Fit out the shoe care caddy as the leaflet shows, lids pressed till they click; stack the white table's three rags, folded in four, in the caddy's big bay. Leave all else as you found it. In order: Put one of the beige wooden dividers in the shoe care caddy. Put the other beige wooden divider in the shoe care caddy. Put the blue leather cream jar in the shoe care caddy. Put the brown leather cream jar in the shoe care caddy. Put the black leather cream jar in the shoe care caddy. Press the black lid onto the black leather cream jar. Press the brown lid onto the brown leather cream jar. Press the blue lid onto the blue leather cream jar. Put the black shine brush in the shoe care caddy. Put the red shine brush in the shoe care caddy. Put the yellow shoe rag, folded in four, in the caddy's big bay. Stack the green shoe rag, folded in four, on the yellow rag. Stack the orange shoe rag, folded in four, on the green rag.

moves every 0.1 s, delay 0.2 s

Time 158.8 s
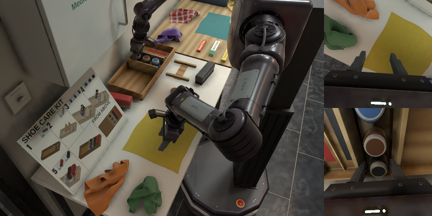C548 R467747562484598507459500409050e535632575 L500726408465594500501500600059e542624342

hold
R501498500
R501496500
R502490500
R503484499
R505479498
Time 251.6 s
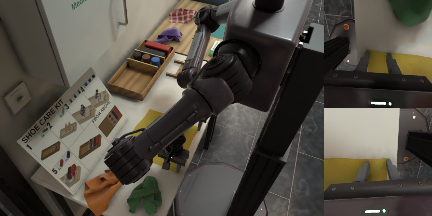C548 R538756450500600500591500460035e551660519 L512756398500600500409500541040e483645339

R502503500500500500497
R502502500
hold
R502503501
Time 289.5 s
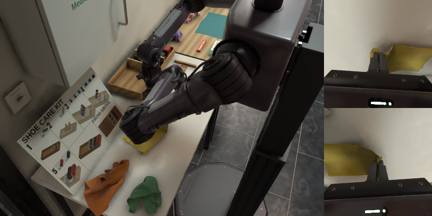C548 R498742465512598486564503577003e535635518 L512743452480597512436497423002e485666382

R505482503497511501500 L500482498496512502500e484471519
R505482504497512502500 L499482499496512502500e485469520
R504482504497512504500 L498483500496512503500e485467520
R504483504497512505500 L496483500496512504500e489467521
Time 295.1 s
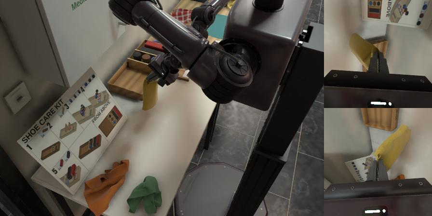C548 R497695484429571498568567469003e588628550 L488695465444575536432434531002e483588417

hold
hold
hold
hold
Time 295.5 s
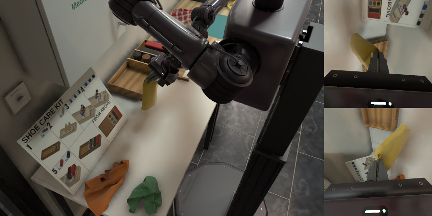C548 R497695484429571498568567469003e588628550 L488695465444575536432434531002e483588417

hold
hold
hold
hold
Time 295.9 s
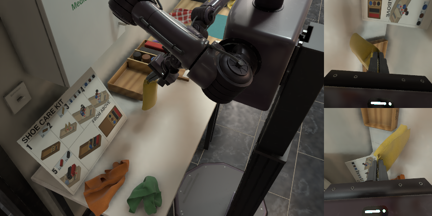C548 R497695484429571498568567469003e588628550 L488695465444575536432434531002e483588417

hold
hold
B500494500
B501483500
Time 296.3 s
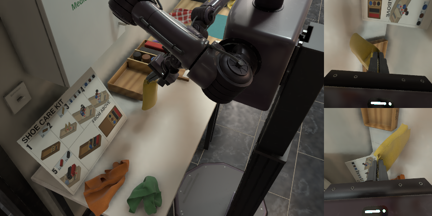C548 R497695484429571498568567469003e588628550 L488695465444575536432434531002e483588417

L502499501500500501500 B503471500
B504461500
B504454500
B503453499
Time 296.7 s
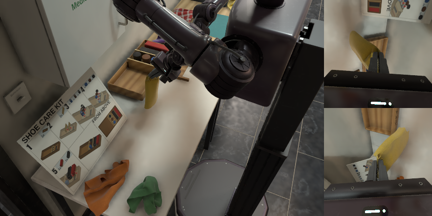C548 R500695491430571498568567470003e591628556 L491695472444574537432433530002e486588423

B503458499
B503466500
B502477500
B501490500
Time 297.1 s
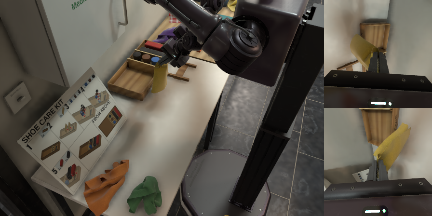C548 R509695511429571497568567469003e599628575 L500695493443574536432433531002e495588442

hold
hold
hold
hold
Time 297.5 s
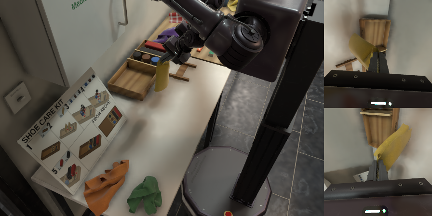C548 R510695514429571498568567470003e600629580 L501695495444574536432433531002e497588447

hold
hold
hold
hold
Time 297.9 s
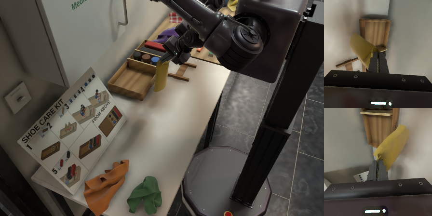C548 R510695514429571498568567469003e601628580 L501695496444574536432433531002e497588448

hold
L501499499
hold
hold
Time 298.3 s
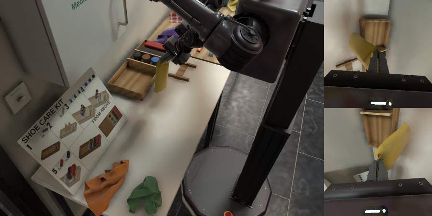C548 R510695514429571498568567469003e601628580 L501695495444574536432433531002e497588448

hold
hold
hold
hold
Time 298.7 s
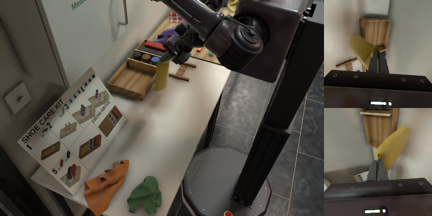C548 R510695514429571498568567469003e601628580 L501695496444574536432433531002e497588448

hold
hold
hold
hold
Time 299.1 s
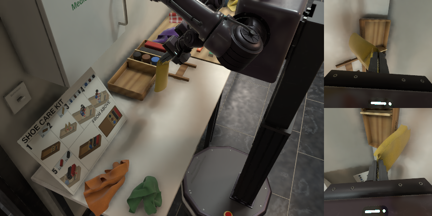C548 R510695514429571498568567469003e601628580 L501695496444574536432433531002e497588448

hold
hold
hold
hold
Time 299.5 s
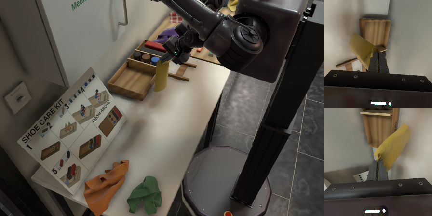C548 R510695514429571498568567469003e601628580 L501695496444574536432433531002e497588448

hold
hold
hold
hold
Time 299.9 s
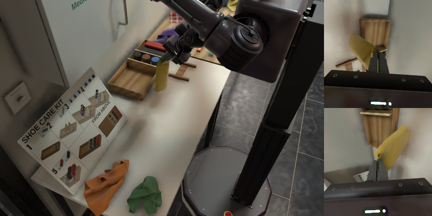C548 R510695514429571498568567469003e601628580 L501695496444574536432433531002e497588448

hold
hold
hold
hold
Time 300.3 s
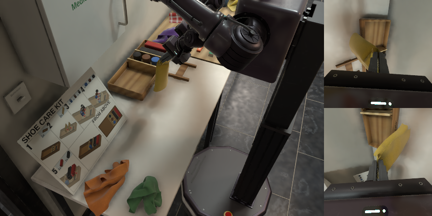C548 R510695514429571498568567469003e601628580 L501695496444574536432433531002e497588448

hold
hold
hold
hold
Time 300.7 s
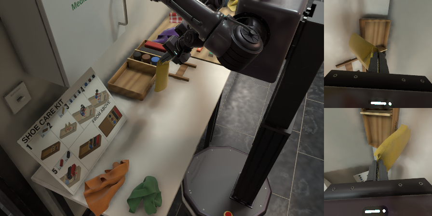C548 R510695514429571498568567469003e601628580 L501695496444574536432433531002e497588448

R500499499 L500499498
R500498499 L499498499
R497494500 L498494500
R495490501 L496490500
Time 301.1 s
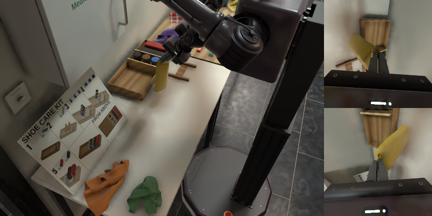C548 R510695514429571498568567469003e601628580 L501695496444574536432433531002e497588448

R493488502500499500500 L493488501
R491488502 L492487502500499501500
R490489503499500501500 L490489502
R489492504 L489492503500499501500
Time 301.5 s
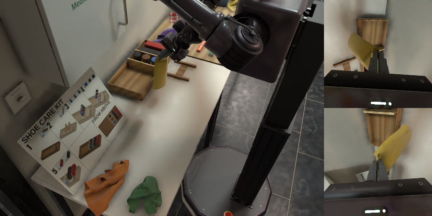C548 R507691515429571497568567470003e600627581 L499691497443574536432433531002e496586444

R488495504500499501500 L488496504
R487498504500499501500 L487498505500499501500
R486499504500499502500 L487499505
R487499505 L487499504500500501500e499500497
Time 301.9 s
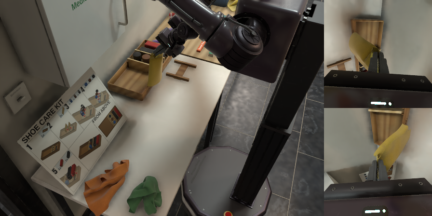C548 R502688518429570496568567470003e599625581 L493688499442574535432433530002e495584441

R488499505 L487500504500500502500e500499499
R487498505500500502500 L487499505
R487499505 L487499505500499501500
R488500504500499501500 L487500504
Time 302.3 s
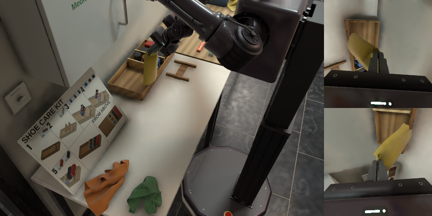C548 R495688520427569495567568471003e597626580 L487688502440572534434431530002e494584440

R490502503 L490503503500500501500
R492504502 L492505502500500501500
R495506502500500501500e496500499 L495506501
R497508501 L497508500
